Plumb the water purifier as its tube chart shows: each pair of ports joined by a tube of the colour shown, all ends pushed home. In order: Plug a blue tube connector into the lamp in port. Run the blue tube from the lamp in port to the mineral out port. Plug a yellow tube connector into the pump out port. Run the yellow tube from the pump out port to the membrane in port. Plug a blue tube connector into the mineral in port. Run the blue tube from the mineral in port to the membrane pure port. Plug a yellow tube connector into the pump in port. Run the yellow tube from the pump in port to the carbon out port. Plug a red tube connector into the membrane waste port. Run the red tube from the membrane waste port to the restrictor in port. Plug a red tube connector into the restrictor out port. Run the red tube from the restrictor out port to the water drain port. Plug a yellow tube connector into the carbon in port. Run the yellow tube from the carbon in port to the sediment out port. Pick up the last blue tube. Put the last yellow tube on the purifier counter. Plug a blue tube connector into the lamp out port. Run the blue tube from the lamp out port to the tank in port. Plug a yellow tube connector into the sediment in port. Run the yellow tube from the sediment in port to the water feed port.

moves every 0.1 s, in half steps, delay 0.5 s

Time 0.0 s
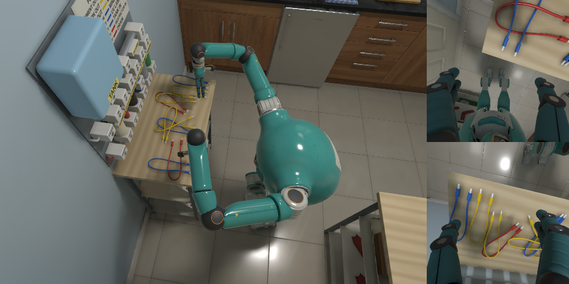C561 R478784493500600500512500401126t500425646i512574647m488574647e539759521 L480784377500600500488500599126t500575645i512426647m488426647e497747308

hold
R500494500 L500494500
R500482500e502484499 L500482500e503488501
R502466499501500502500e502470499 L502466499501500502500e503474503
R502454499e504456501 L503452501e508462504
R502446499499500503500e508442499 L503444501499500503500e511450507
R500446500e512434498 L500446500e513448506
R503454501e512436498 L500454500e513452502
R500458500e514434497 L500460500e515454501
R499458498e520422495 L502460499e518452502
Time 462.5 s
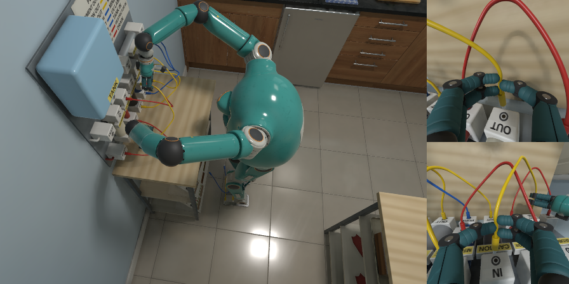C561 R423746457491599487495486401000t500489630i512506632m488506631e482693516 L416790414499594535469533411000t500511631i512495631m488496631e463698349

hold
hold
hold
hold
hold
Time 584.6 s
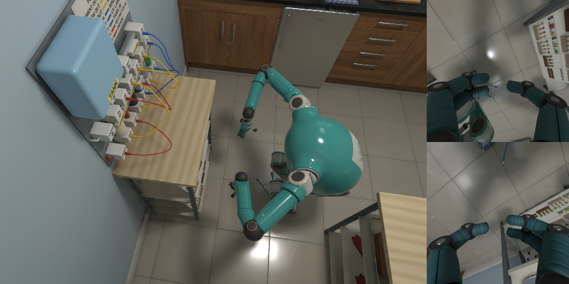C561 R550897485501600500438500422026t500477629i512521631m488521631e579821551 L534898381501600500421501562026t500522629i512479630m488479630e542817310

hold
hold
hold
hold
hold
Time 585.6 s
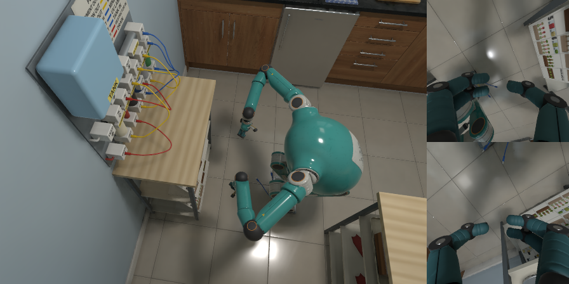C561 R550897485501600500438500422026t500477629i512521631m488521631e579821551 L534898381501600500421501562026t500522629i512479630m488479630e542817310

hold
hold
hold
hold
hold
hold
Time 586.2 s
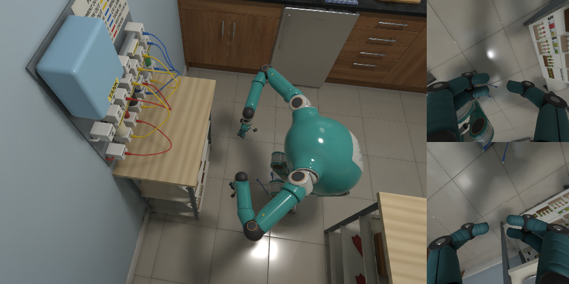C561 R550897485501600500438500422026t500477629i512521631m488521631e579821551 L534898381501600500421501562026t500522629i512479630m488479630e542817310

hold
hold
hold
hold
hold
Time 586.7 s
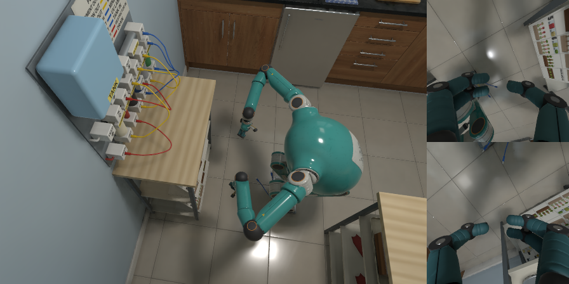C561 R550897485501600500438500422026t500477629i512521631m488521631e579821551 L534898381501600500421501562026t500522629i512479630m488479630e542817310

hold
hold
hold
hold
hold
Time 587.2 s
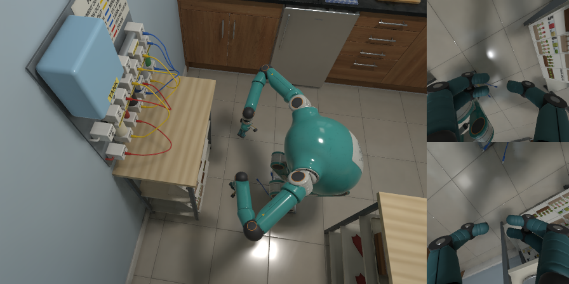C561 R550897485501600500438500422026t500477629i512521631m488521631e579821551 L534898381501600500421501562026t500522629i512479630m488479630e542817310

hold
hold
hold
hold
hold
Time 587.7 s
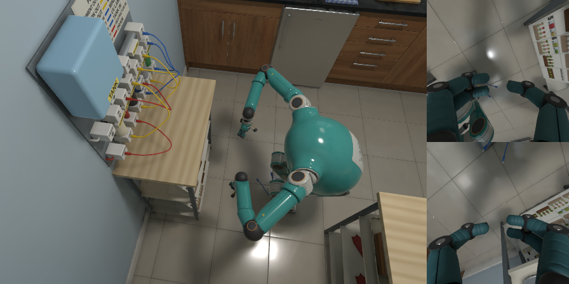C561 R550897485501600500438500422026t500477629i512521631m488521631e579821551 L534898381501600500421501562026t500522629i512479630m488479630e542817310

hold
hold
hold
hold
hold
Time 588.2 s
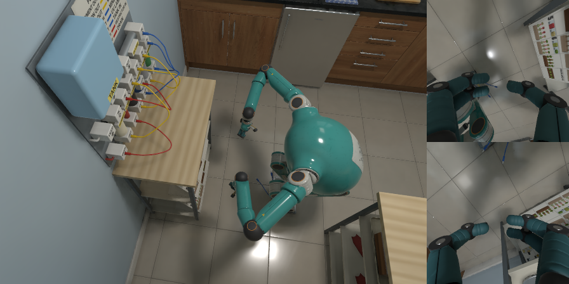C561 R550897485501600500438500422026t500477629i512521631m488521631e579821551 L534898381501600500421501562026t500522629i512479630m488479630e542817310

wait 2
R500498500 L500498500e503508497
R500486500e513520502 L500486500e516530490
R500472500e524530502 L500472500e528544488
R500470500e527528497 L499468498e533546491
R500478500e523528494 L500478500e531548498
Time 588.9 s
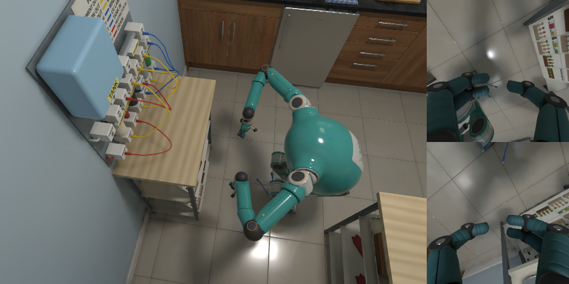C561 R550897485501600500438500422026t500477629i512521631m488521631e579821551 L534898381501600500421501562026t500522629i512479630m488479630e542817310

Re517534494 Le523550500
hold
hold
hold
hold
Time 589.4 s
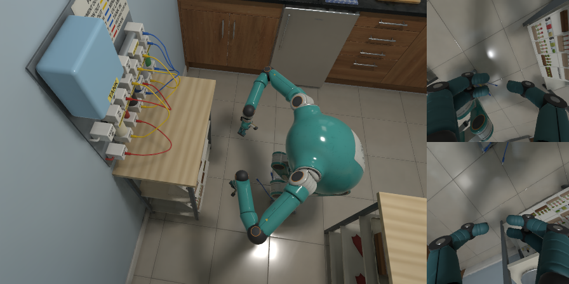C561 R550891485501600499438500422026t500477629i512521631m488521631e585827551 L535891381501600500421501562026t500522629i512479630m488479630e549827308

hold
hold
hold
hold
hold
hold
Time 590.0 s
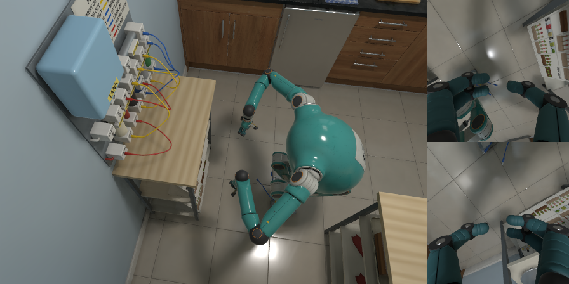C561 R550891485501600500438500422026t500477629i512521631m488521631e586830551 L534891381501600500421501562026t500522629i512479630m488479630e550831308

hold
hold
hold
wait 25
R502512495 L502506499501500497500
R503524490500502500500 L501512497502502495500
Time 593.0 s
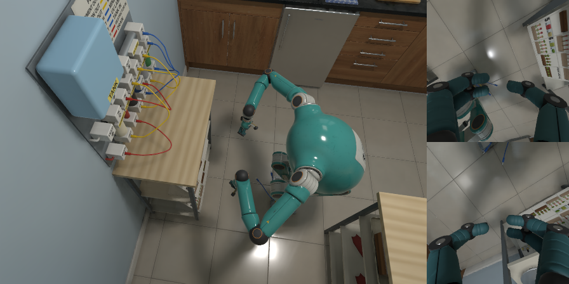C561 R550891485501600500438500422026t500477629i512521631m488521631e585830551 L534891381501600500421501562026t500522629i512479630m488479630e550831308

R504536486500504500500 L501520497506502494500
R506544481500504500500t500501500 L502524499508502493500
R509552478500504500500 L504528499507504491500
R509558478500504500500 L504530499509504488500
R511560477500506500500 L504532499509504488500
R511558477501506502500i500499500 L502532499509504490500
R515558476501504502500m500499500 L502532499509504490500
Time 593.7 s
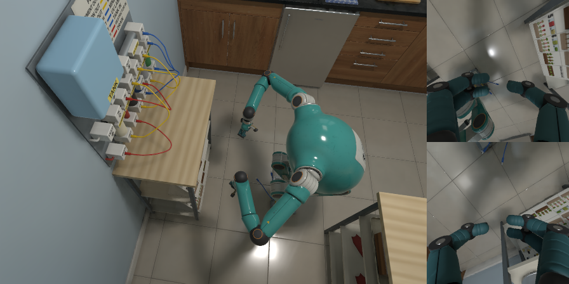C561 R551897483501600500436500423026t500477629i512521631m488521631e585835548 L535895381505600503422502563026t500522629i512479630m488479630e552832307

R515558476500504500500 L502530499509504488500
R514558474498506501500 L504532499509504488500
R515556476499506503500 L504532499509504490500
R517556475501506502500t500501500 L504530499509502490500
R516556473500504500500 L504530499509502488500
